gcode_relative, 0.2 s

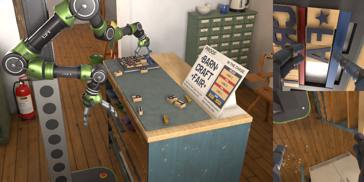R 108 -225 96, 27 -3 -96, 96 -11 27, 126, tips 0 -75 146, 12 74 147, -12 74 147. L 578 580 55, -6 0 -100, 100 3 -6, 54, tips 0 36 145, 12 -36 147, -12 -35 147. Base. Camera -68 -1429 876, 25 85 -47, 96 -29 -1

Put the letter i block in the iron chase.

T2 G91 G1 X0.5 Y1.0 Z16.8 A0.0 B0.0 C0.0 S54.8
